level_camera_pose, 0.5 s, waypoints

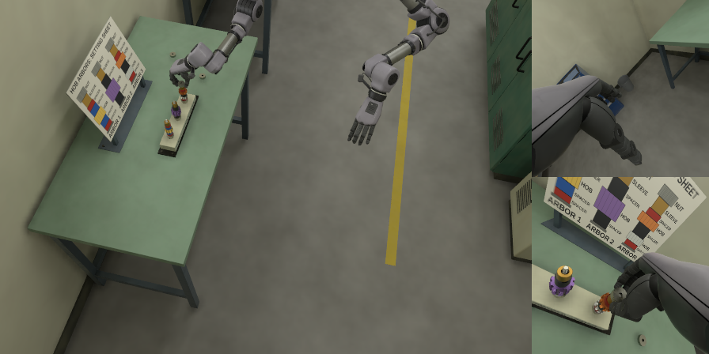R -317 1516 1324, 0 100 -2, -95 1 32, 23, tips 15 27 124, 22 65 125, 5 64 125, -12 42 56, -28 39 51. L 390 1372 1001, 0 100 0, 48 0 88, 96, tips 15 12 123, 26 -105 124, 5 -106 125, -16 -106 122, -40 -102 103. Base. Camera 1677, 3 87 50, 100 -3 0
R421879581500600498405501532023t500500500i500500500m500500500r500500500l500500500 L598843500500600500548500588096t500500500i500500500m500500500r500500500l500500500 B500500500

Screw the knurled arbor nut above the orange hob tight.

R421879581500600500452500588008t500505499i500497500m500498500r500500501l500501500 L597843500500600500548500588096
